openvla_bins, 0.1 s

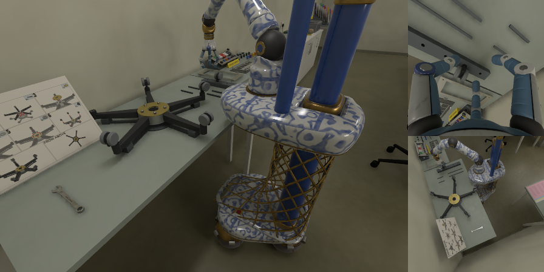R 35 -449 1277, 4 82 56, -84 -28 47, 66, tips 0 -41 147, 35 21 147, -36 21 146. Base. Camera 1296, -3 -83 -56

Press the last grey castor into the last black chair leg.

139 122 142 130 147 141 118 128 128 128 128 128 128 128 128 128 128 128 128
